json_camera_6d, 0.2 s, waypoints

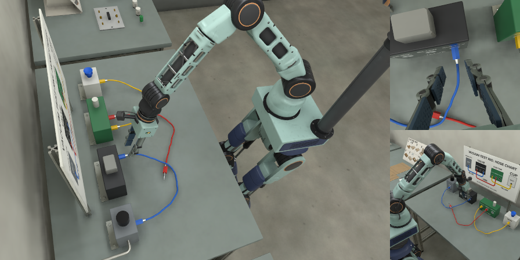R -239 64 1077, -42 61 67, -42 -79 45, 40. Camera 1061, 13 -55 -82
{"arm": {"position": [-0.239, 0.064, 1.077], "rotation": [-0.806, 0.090, -0.585, -0.417, -0.788, 0.452], "gripper": 0.040}}

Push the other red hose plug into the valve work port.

{"arm": {"position": [-0.219, 0.065, 1.079], "rotation": [-0.756, 0.199, -0.623, -0.531, -0.743, 0.408], "gripper": 0.035}}
